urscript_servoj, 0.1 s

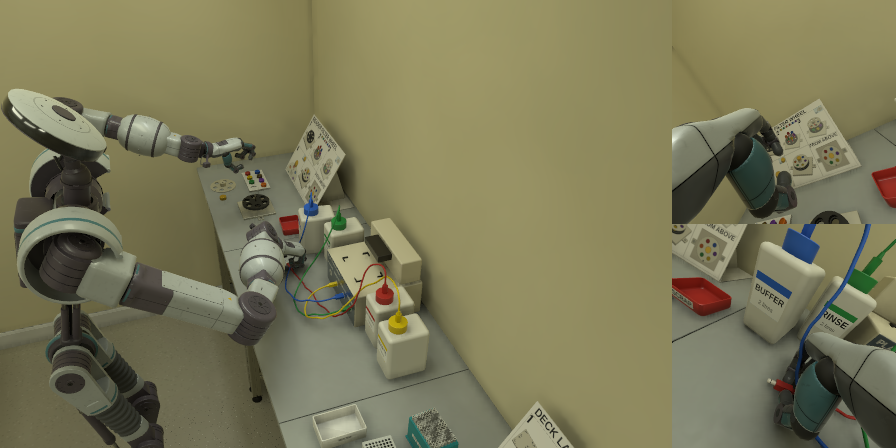R joints 68 11 -85 88 24 -72 79, 659 214 -2, -2 11 -99, 99 11 -1, 2, tips 24 41 133, 27 71 134, 8 55 83. L joints 90 99 -99 116 -2 -31 95, 602 631 244, 54 15 -83, -80 -21 -56, 16, tips 24 -33 133, 26 -84 135, 9 -54 93. Torso joints 549. Base. Camera 250 -1488 1394, 27 78 -56, 95 -33 0
servoj([1.1899, 0.1875, -1.4796, 1.5441, 0.4106, -1.2539, 1.3802]) # right
rq_move(251) # right
set_thumb([0.024, 0.041, 0.133]) # right
set_index([0.027, 0.071, 0.134]) # right
set_middle([0.008, 0.055, 0.083]) # right
servoj([1.5697, 1.7294, -1.7338, 2.0246, -0.0368, -0.5448, 1.6638]) # left
rq_move(221) # left
set_thumb([0.024, -0.033, 0.133]) # left
set_index([0.026, -0.084, 0.135]) # left
set_middle([0.009, -0.054, 0.093]) # left
set_torso([0.549])
set_base([0.000, 0.000, 0.0000])

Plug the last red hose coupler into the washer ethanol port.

servoj([1.1890, 0.1866, -1.4812, 1.5412, 0.4083, -1.2525, 1.3804]) # right
rq_move(255) # right
set_thumb([0.027, 0.060, 0.124]) # right
set_index([0.031, 0.055, 0.126]) # right
set_middle([0.008, 0.055, 0.080]) # right
servoj([1.5698, 1.7286, -1.7332, 2.0234, -0.0359, -0.5444, 1.6633]) # left
rq_move(220) # left
set_thumb([0.024, -0.032, 0.133]) # left
